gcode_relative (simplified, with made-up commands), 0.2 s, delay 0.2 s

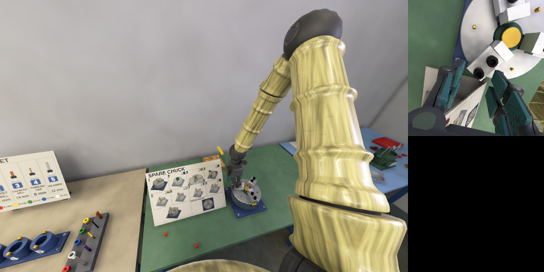R 536 -399 148, -3 0 -100, -99 16 3, 46. Base. Camera 131 -36 834, 76 -33 -57, -40 -92 0

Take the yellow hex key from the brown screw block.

G91 G1 X-0.1 Y0.0 Z15.0 A0.0 B0.0 C0.0 S49.5
